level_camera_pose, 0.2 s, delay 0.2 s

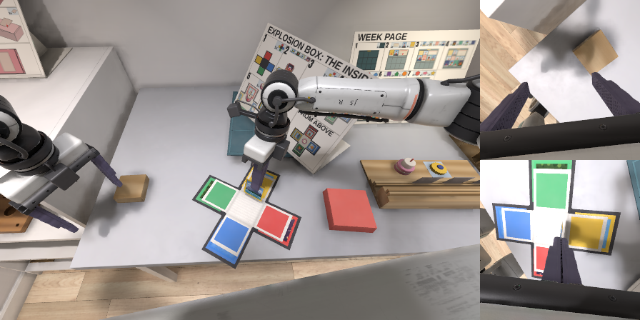R 44 484 275, -11 98 -18, 53 21 82, 0. L -333 447 204, 0 100 0, 47 0 88, 114. Base. Head -10 54. Camera 564, 0 81 59, 100 0 0
R511621319489598482553521582000 L417612301500600500547500588114 B500500500 E500500

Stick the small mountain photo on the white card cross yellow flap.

R509624319490598482546521586000
